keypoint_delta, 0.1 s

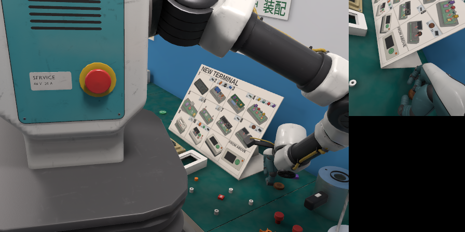R 317 591 873, 0 100 -1, 12 1 99, 14, tips 17 26 106, 17 67 108, 7 44 74, -10 40 66, -21 39 59. Base. Camera 625, 2 41 91, 100 -5 0

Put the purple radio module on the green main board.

R537505524500499495502499504t500500500i500500500m500500500r500500500l500500500 B500500500
